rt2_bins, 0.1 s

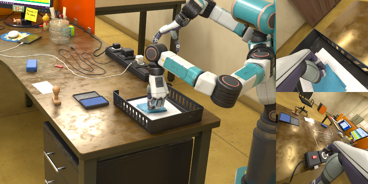R 547 80 170, 0 0 -100, 100 0 0, 93, tips 15 -10 122, 21 103 119, 4 105 123, -13 105 119, -28 101 98. L 522 455 43, 28 -30 -91, 57 -71 41, 0, tips 16 -46 120, 21 -61 122, 4 -60 123, -13 -61 120, -28 -54 107. Camera 168 2120 858, 22 -89 -41, -96 -26 5

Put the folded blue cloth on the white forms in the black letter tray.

0 127 127 128 128 128 128 0 128 128 128 128 128 128 128 128 128 128 128 128 128 128 128 129 126 127 128 128 128 255 128 128 128 128 128 128 128 128 128 128 128 128 128 128 128
